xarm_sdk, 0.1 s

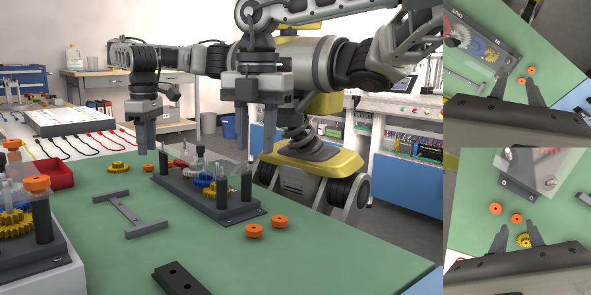R 338 -195 62, 0 0 -100, 87 50 0, 38. L 354 151 134, 0 0 -100, -20 98 0, 38. Base. Camera 817 516 285, -70 -67 -26, -69 72 0
right.set_servo_cartesian([337.9, -195.4, 61.9, 179.9, 0.2, 120.0])
right.set_gripper_position(295)
left.set_servo_cartesian([354.5, 151.1, 133.8, -180.0, 0.2, -168.2])
left.set_gripper_position(294)
base.move(0.0, 0.0, 0.0)

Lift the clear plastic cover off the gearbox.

right.set_servo_cartesian([334.7, -198.1, 76.9, 180.3, -0.1, 112.5])
left.set_servo_cartesian([352.5, 104.0, 149.8, -180.0, 0.2, -172.7])
left.set_gripper_position(291)
base.move(0.0, 0.1, 0.0)
